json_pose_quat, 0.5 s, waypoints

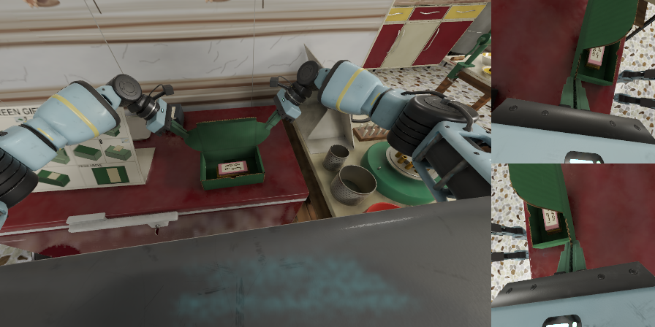R 597 -166 164, -1 56 -83, 100 1 0, 3. L 592 132 167, 2 -55 -83, -100 -5 0, 3. Base. Head -8 52. Camera 93 -11 608, 61 -9 -79, -14 -99 0
{"right": {"position": [0.597, -0.166, 0.164], "rotation": [0.209, -0.671, -0.681, -0.207], "gripper": 0.003}, "left": {"position": [0.592, 0.132, 0.167], "rotation": [0.201, 0.692, -0.661, 0.210], "gripper": 0.003}, "base": [0.000, 0.000, 0.000], "head": [-0.142, 0.909]}

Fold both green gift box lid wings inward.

{"right": {"position": [0.593, -0.166, 0.164], "rotation": [0.199, -0.702, -0.649, -0.216], "gripper": 0.000}, "left": {"position": [0.587, 0.133, 0.167], "rotation": [0.190, 0.722, -0.629, 0.219], "gripper": 0.000}}
